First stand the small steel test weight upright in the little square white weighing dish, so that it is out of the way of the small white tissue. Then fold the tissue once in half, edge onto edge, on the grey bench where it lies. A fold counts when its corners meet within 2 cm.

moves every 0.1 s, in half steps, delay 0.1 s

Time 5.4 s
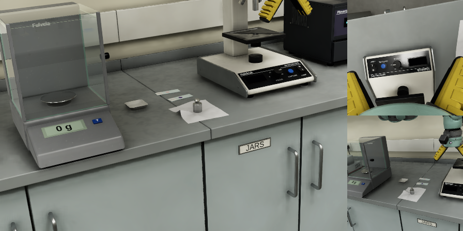C521 R568566595500600500410500457087e552510558

hold
R494506501500498500500
R484518502500496500483
R468534499500492500500
R451550497500486500500
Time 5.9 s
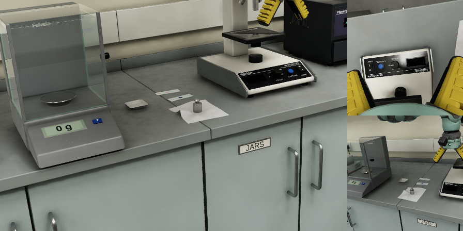C521 R564570595500600500411500454077e550512558

R455542497500488500500e469528493
R480518498e474526499
R496504498e480524504
R500500500500500500500e479524508
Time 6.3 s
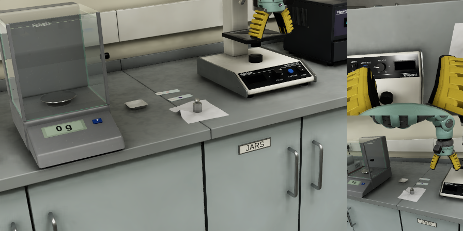C521 R558575595500600501414500450071e544518557

Re477524511
Re477522513
R500502500e477520515
Re478518516
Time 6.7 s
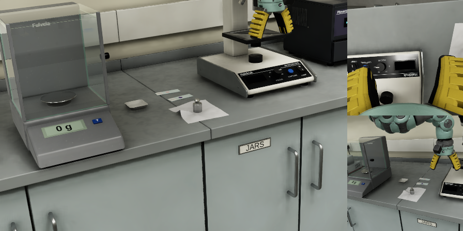C521 R559575595500600501414501450071e539523560

R498502500e478516516
R498500500e478514518
R498500498498498502500e478512520
Re480510520
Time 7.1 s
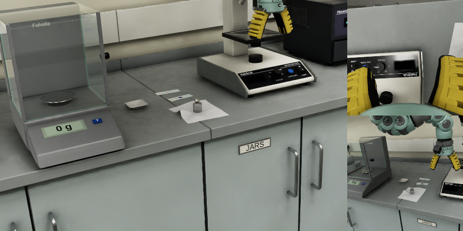C521 R558575595500600500414500449071e534526564

R500500502500500500500e480508520
Re478508522
Re478506522
R494504501500498500479e478506520
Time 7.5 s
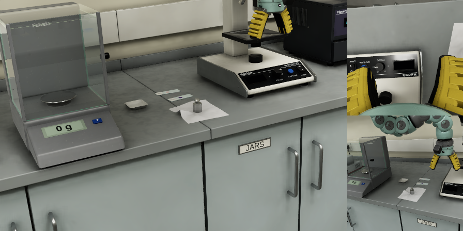C521 R559575595500600500414500450071e529527568

R467526495500492500500e462512500
R437550491500486500500e443518478
R420560487500482500500e436518465
R416558483500480500500e435516461
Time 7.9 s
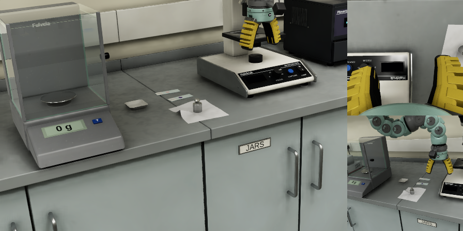C521 R547584593500600500419500442058e519531565

R411552479500482500500
R409546476500482500500
R409544476502480500500
R409542476502478500500
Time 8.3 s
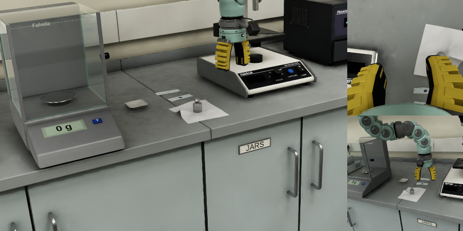C521 R528595588500600500428499431052e506533556

R411536481502476500500
R420532485500476500500e453498477
R438524489500480500500
R457514491502486500500e471496491
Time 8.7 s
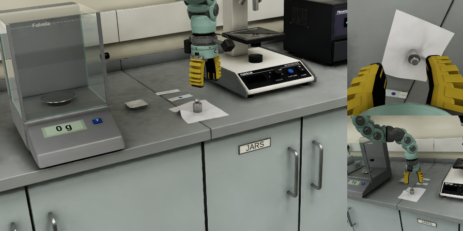C521 R512601585500600499439499421052e498533552

R479506494502492500500e481496496
hold
hold
hold
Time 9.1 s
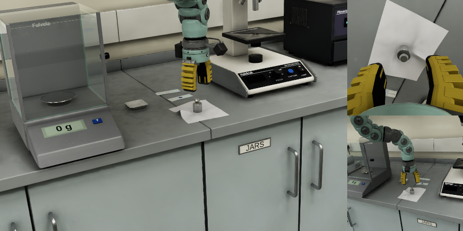C521 R509602584500600500443500418052e494532550

R498514504
R499528506
R499536506
R499540506
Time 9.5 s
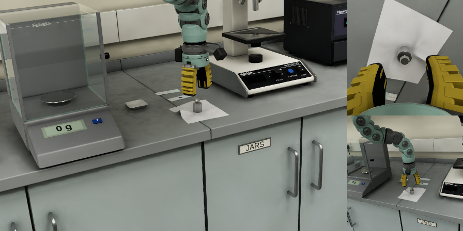C521 R508607584500600500443500418052e495534552

R500536504
R500528498
R500516500
hold
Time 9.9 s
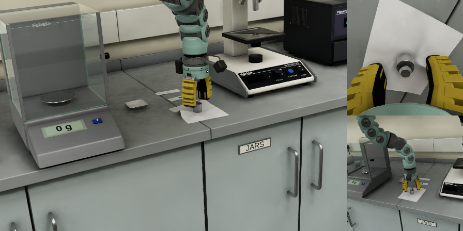C521 R508615585500600500443500418052e497537555

hold
R500500498500500500460
R500500500500500500460
R500500500498500500460
R500500500500500500460
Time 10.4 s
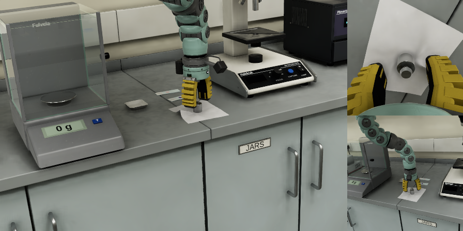C521 R508614585500600500443500418046e497537555

R500500500500500500460
R500500500500500500466
hold
hold
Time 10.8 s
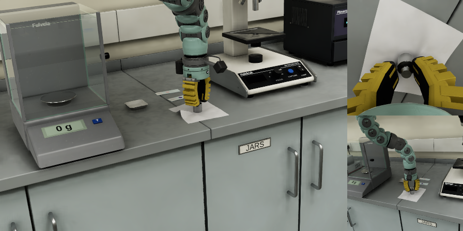C521 R508614585500600500443500418013e497537555

hold
hold
hold
hold
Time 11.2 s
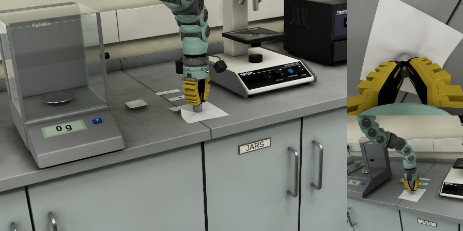C521 R508614585500600500443500418007e497537555

hold
hold
R500488500
R498472500
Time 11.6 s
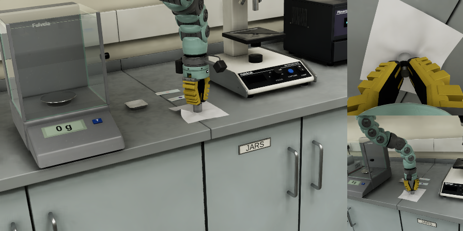C521 R508614585500600500443500418007e497537555

R488456505500498500500
R473448509500492500500e467474495
R448462518500482500500
R427484528500474500500
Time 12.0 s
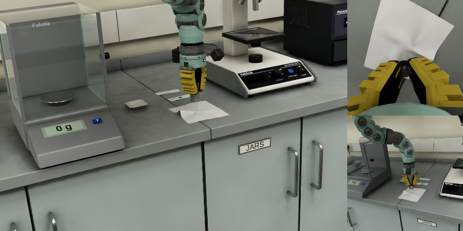C521 R504604586500600500447500415006e491532553

R411498532500468500500
R407502532500468502500
R407504530500468502500
R411502534502468500500
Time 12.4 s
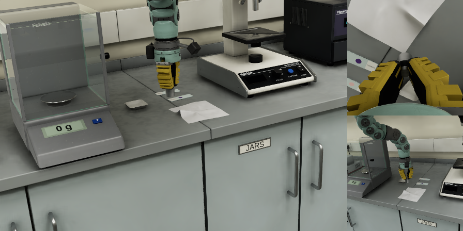C521 R485604593500600500467500405006e483530560

R417502529500472500500
R428502526500474502500
R446500520500480502500
R463500512500488502500
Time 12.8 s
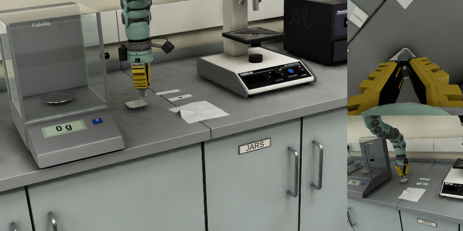C521 R468605600501600500488500401006e478530568

R483500506
R496500500
R500500498500500500500
R500500500
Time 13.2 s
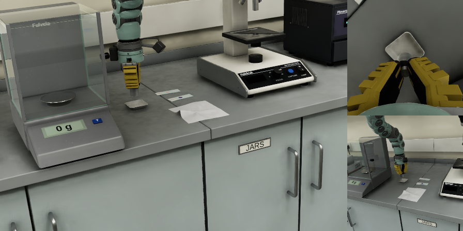C521 R464605601500600500492500400006e477530570

R500502500
R502510502
R504520502
R504524502
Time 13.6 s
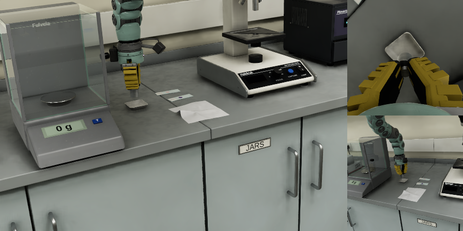C521 R464607601500600500492500400006e478531571

R504522504
R504520502
R502518500500500500500
hold
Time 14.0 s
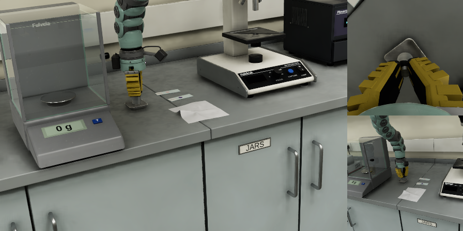C521 R465612601500600500492500400006e480533575

R500502500
hold
hold
R502500502
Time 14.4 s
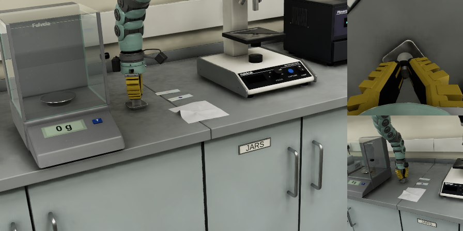C521 R465613601500600500492500400006e480533575

R500502500
R500502500
hold
hold
R500502500500500500520
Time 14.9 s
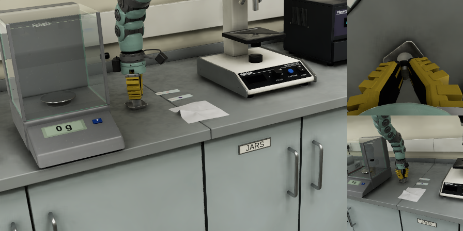C521 R465613601500600500492500400006e480533575

hold
hold
hold
hold
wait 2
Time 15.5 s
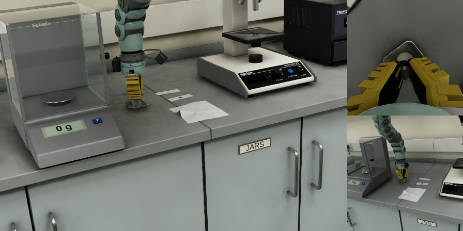C521 R465614601500600500492500400010e480533575

hold
hold
hold
hold
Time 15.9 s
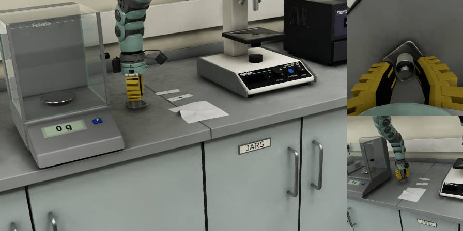C521 R465614601500600500492500400028e480533575

hold
R500486500
R500470500
R508458495500496500500e480478466
R523454489500492500500
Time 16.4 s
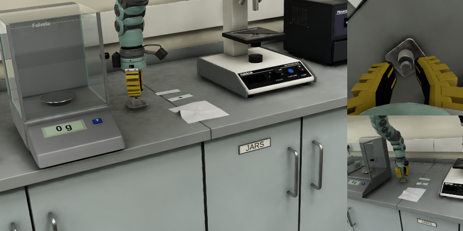C521 R466609601500600500492500400028e479532573

R554472478498484500500
R577496472498474500500
R589508466498470498500
R593510466500468500500
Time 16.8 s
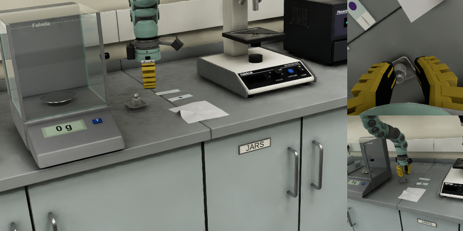C521 R481604596500600500509500400028e483531561

R593512464500468500500
R593510468500470500500
R585508469500474500500
R576508474500476498500
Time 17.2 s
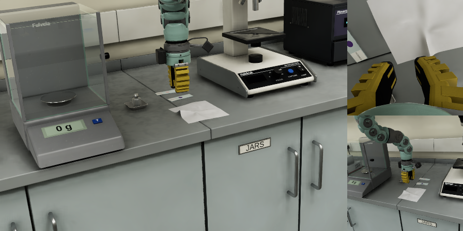C521 R501606589499600500531501405028e498535553

R556506480500482498500
R537502486500490500500
R517500492500494500500
hold
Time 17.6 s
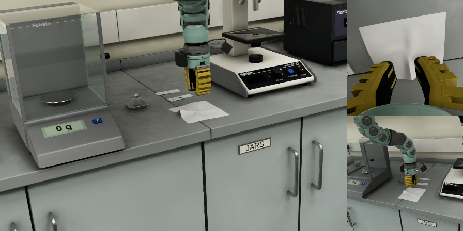C521 R509607585499600500541500409028e506535550

hold
R500502500
R502512500e494510503
R502526500e494526503
R500534500e498536500
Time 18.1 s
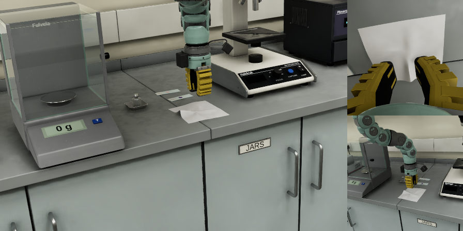C521 R510609586500600500541500409028e505538550

R500532500e500534500
R500520500e500522500
Re500508500
hold
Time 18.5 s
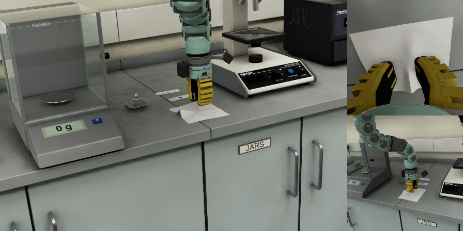C521 R510614585500600500541500409028e505543550

hold
hold
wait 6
R492510499
R486522498
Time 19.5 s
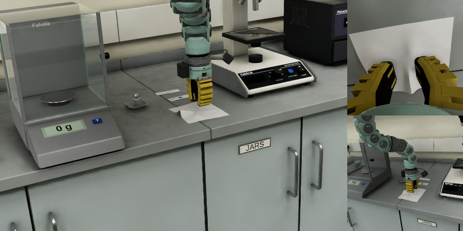C521 R509614586500600500541500409028e505543550

R488526497
R496524496
R500514500
hold
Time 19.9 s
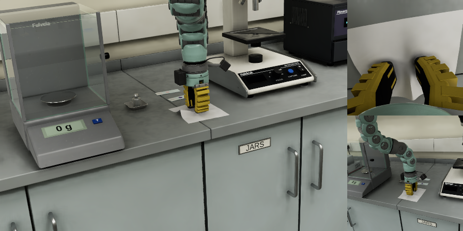C521 R507620585500600500541500409028e504544552

hold
hold
hold
R502502500498500500490
R502502500498500500490
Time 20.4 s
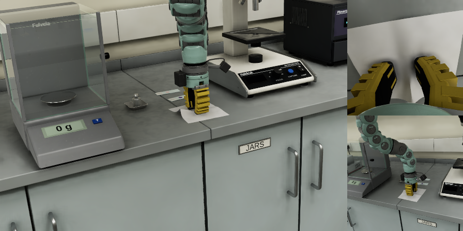C521 R507620585500600500541500409027e504545552

R502502500500500500490
hold
hold
hold
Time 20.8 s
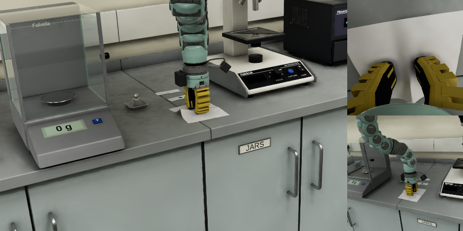C521 R508620585500600500541500409024e504545552

R500502500500500498490
R500502500500500500490
R500502500500500500490
R500502500500500500490
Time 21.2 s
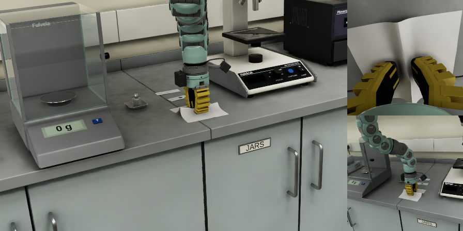C521 R508620585500600500541500409019e504545552

hold
R502502500500500500493
R500502500500500500494
R500500500500500500494
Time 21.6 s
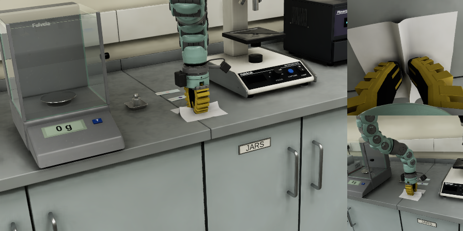C521 R508620585500600500541500409011e504545552

R500500500500500500494
hold
hold
hold
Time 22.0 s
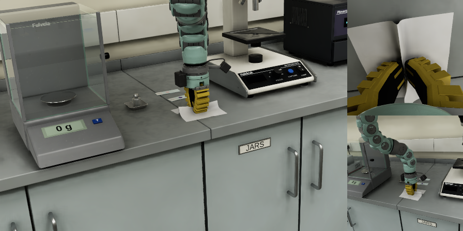C521 R508620585500600500541500409003e504545552

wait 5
Re488500503
Re475500507
Re469498509
Re469498511
